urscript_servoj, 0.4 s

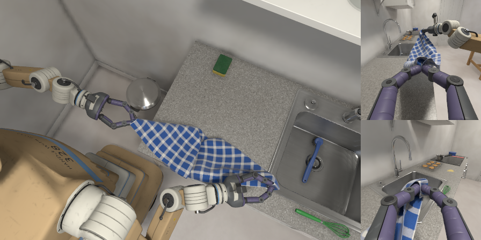R joints -25 20 16 135 57 -43 85, 283 -634 1187, 55 -82 -17, -83 -55 0, 0, tips 0 -9 147, 0 7 148. L joints 44 18 -70 114 -24 -14 143, 284 -149 1196, 6 -98 -17, -100 -7 0, 0, tips 0 9 145, 0 -7 145. Torso joints 680. Camera 142 -389 1956, 27 12 -96, 43 -90 1
servoj([-0.4338, 0.3456, 0.2854, 2.3579, 0.9924, -0.7556, 1.4763]) # right
rq_move(255) # right
set_thumb([0.000, -0.009, 0.147]) # right
set_index([0.000, 0.007, 0.148]) # right
servoj([0.7733, 0.3087, -1.2278, 1.9844, -0.4213, -0.2366, 2.4998]) # left
rq_move(255) # left
set_thumb([0.000, 0.009, 0.145]) # left
set_index([0.000, -0.007, 0.145]) # left
set_torso([0.680])

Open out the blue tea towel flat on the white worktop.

servoj([-0.2525, 0.2690, 0.2869, 2.4117, 1.0932, -0.7242, 1.1878]) # right
set_thumb([0.000, 0.007, 0.139]) # right
set_index([0.000, -0.016, 0.136]) # right
servoj([0.8010, 0.3149, -1.1909, 1.9970, -0.4206, -0.1666, 2.5324]) # left
set_thumb([0.000, -0.003, 0.139]) # left
set_index([0.000, 0.010, 0.137]) # left
